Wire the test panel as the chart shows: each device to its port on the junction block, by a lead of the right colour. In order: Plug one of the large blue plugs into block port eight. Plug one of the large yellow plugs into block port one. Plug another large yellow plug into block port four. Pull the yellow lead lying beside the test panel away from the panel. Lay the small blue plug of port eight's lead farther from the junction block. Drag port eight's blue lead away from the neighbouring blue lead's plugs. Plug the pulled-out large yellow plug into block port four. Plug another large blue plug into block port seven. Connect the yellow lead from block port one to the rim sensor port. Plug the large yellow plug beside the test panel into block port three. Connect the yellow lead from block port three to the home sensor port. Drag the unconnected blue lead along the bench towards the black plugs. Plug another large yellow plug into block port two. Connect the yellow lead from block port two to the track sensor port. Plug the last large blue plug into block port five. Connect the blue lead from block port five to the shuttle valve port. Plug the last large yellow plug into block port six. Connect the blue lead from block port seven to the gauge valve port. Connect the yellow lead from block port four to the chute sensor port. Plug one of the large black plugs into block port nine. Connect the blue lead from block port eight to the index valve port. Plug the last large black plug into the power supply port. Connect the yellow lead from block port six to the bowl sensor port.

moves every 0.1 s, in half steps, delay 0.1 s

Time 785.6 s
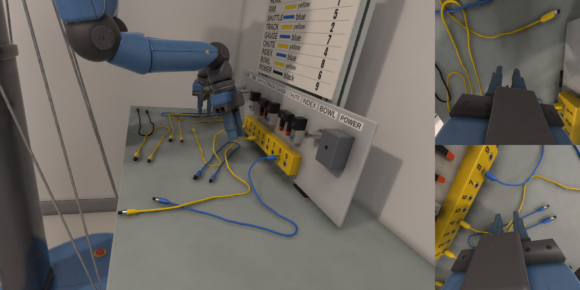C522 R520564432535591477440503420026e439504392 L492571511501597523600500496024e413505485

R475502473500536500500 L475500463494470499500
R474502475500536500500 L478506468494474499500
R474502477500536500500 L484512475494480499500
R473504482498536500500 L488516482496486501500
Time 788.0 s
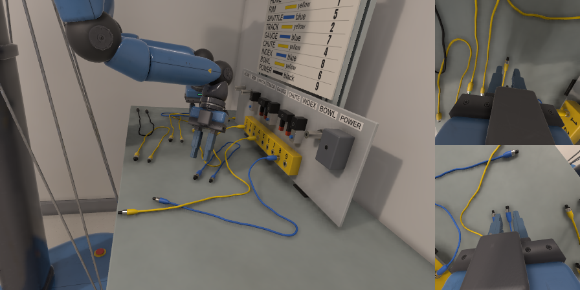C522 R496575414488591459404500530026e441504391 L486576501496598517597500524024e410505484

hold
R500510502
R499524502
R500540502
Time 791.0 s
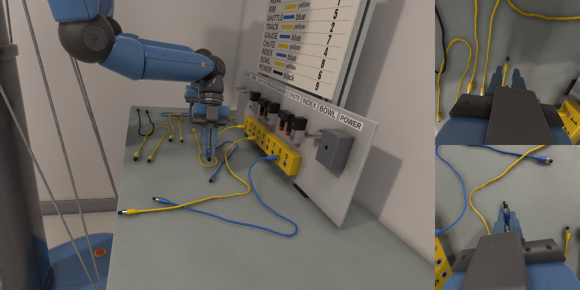C522 R503572416509590458403499478013e438505390 L486576501496598517597500524024e410505484

R529488510500462500500
R529488510500464500500
R531488511500464498500
R531490511500462498500
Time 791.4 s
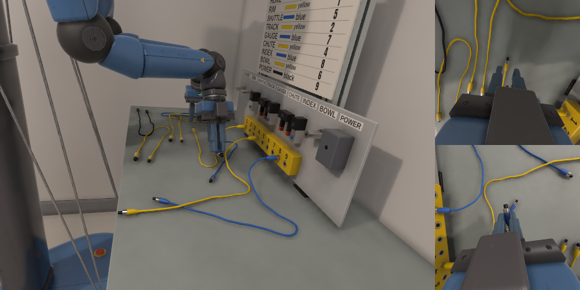C522 R509569419519590461411499454013e437505390 L486576501496598517597500524024e410505484

R529490512500462500500
R527490512500464500500
R527490512502464500500
R527494512502462500500
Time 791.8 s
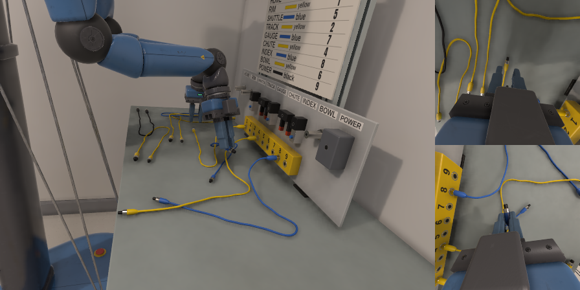C522 R515567421530590468428499431013e437505389 L486576501496598517597500524024e410505484

R527496512500462500500
R526496513500464498500
R526496513500464498500
R526496513500462500500
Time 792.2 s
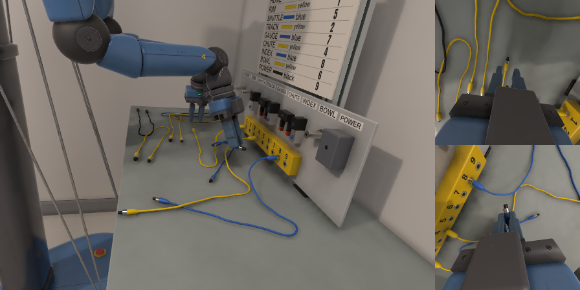C522 R521566424538590478450500413013e436505388 L486576501496598517597500524024e410505484

R526496513500462500500
R524498513500462500500
R523500511500464500500
R523500511500464500500
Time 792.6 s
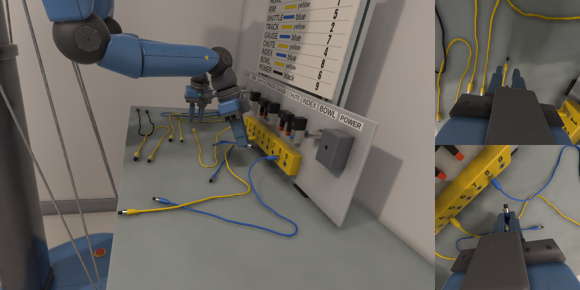C522 R527566427542590489477499403013e437505388 L486576501496598517597500524024e410505484

R522500513502462500500
R522502513502462500500
R521504512500464500500
R519508512500466500500
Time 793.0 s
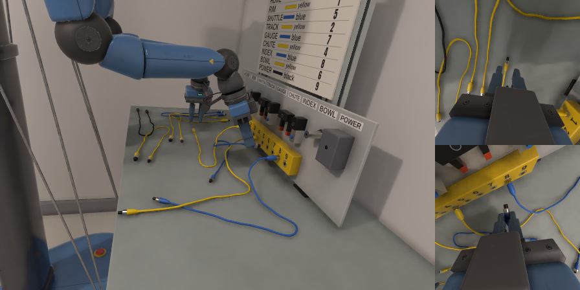C522 R532567430543590504508500400013e438505387 L486576501496598517597500524024e410505484

R517512510500470500500
R518518508500478500500
R520522508500488500500
R522520507
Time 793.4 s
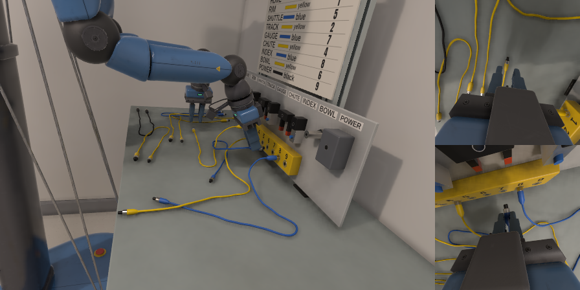C522 R536570432542590510525500403013e441505388 L486576501496598517597500524024e410505484

R522518505500498500500
R522510505
R517502504
R515498505
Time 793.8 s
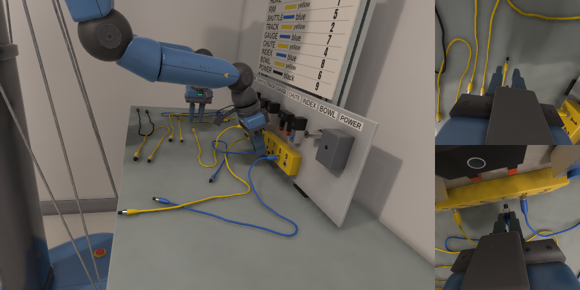C522 R541573433542590511526500403013e447503391 L486576501496598517597500524024e410505484

R515500503
R513500503
R511498504
R511500502
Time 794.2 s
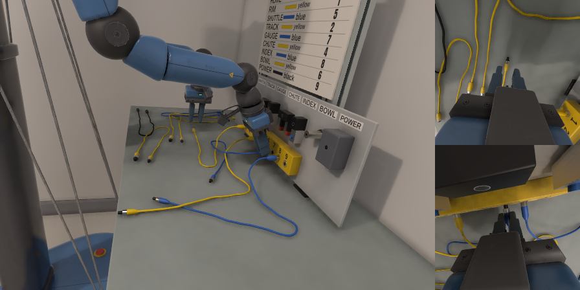C522 R543573434541590511526500403013e450502392 L486576501496598517597500524024e410505484

hold
R509500502
hold
hold
R511500504
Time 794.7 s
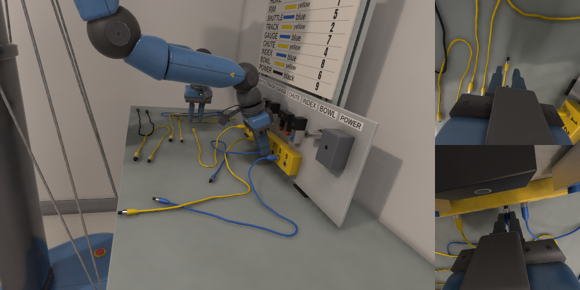C522 R544573434541590511526500403013e450502392 L486576501496598517597500524024e410505484

R515498505500500500500
R520498506
R524500507
R519500504
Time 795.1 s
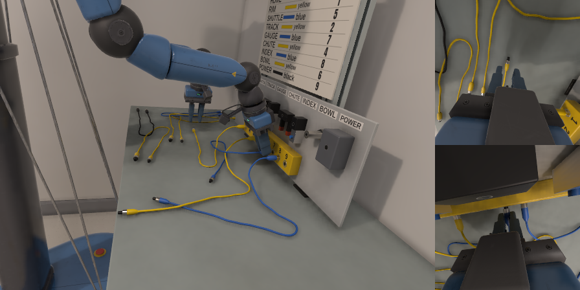C522 R544573434540591510526500403013e452501393 L486576501496598517597500524024e410505484

R507500503
R502500501
R498500500
hold
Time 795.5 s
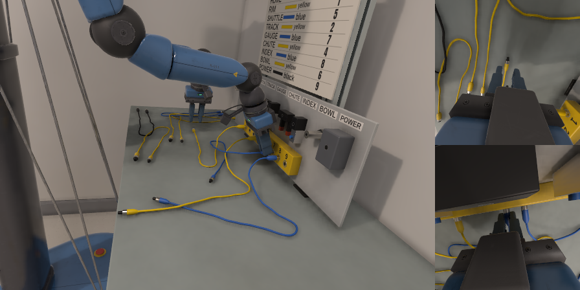C522 R545573434541591511526500403013e452501393 L486576501496598517597500524024e410505484

R498498500
hold
hold
R498498500500500500513
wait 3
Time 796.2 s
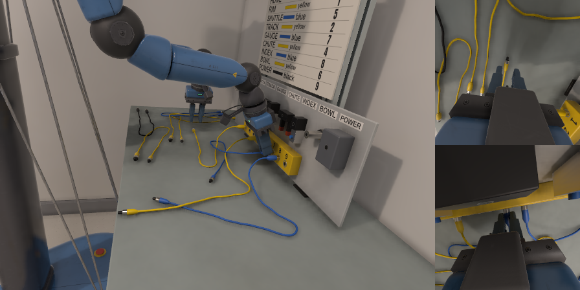C522 R545573434541591511526500403013e451501393 L486576501496598517597500524024e410505484

hold
hold
R500498498 L498506499
R498494499 L498516499
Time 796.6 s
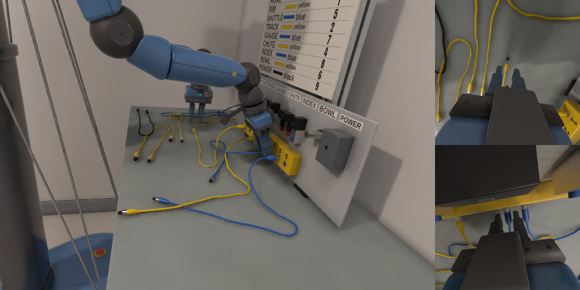C522 R545573435541590511526500403026e451501393 L486576501496598517597500524024e410505484

R493484497 L498530500
R487468497 L498546500500498500500
R487464497 L498548500
R489472498 L500530500
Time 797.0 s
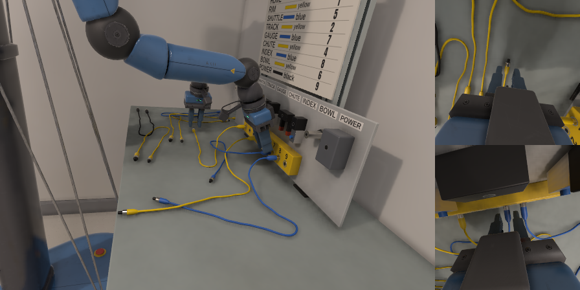C522 R543569434541590511526500403026e449502392 L486583501495598517597500525024e411505484

R494484499 L500512500500500498500
R498494499 L500504500
R500498500
hold
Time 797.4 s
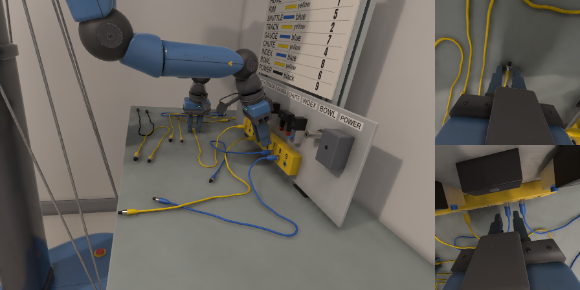C522 R542565434541590511526500403026e447503391 L485587501496598517597500525024e412505484

L500500500500500500476
hold
hold
hold
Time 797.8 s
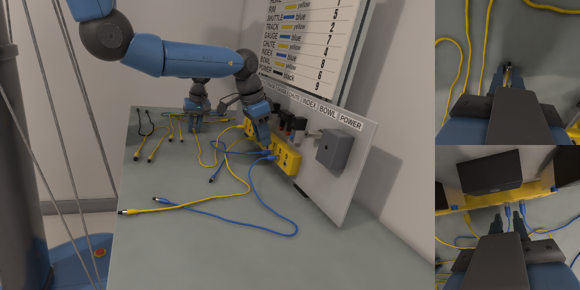C522 R542565434541591511526500403026e447503391 L486587501496598517597500525013e412505484

hold
hold
L500496500
L500494500
L500482498500502500500
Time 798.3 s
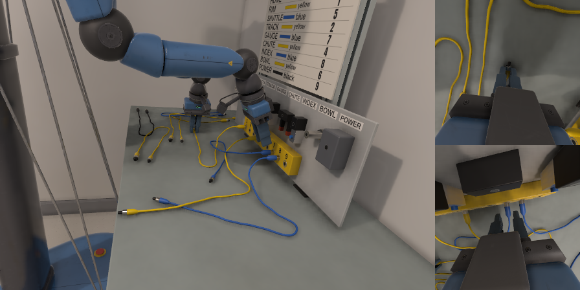C522 R542565434541591511526500403026e447503391 L486587501496598517597500525010e412505484

L500466498500504500500
L500454500500510500500
L500452502500518500500
L504454501500528502500
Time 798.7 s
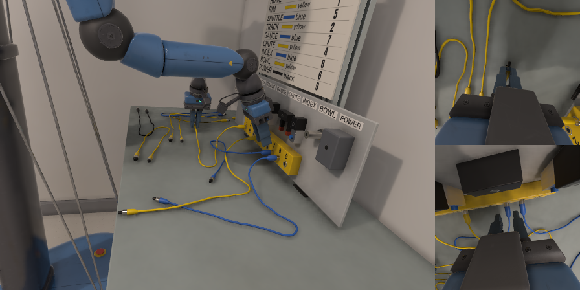C522 R542565434541591511526500403026e447503391 L486580501497598517598499521010e410505484

L511458502500534502500
L515464503500536500500
L519468502500538500500
L521470503500538500500
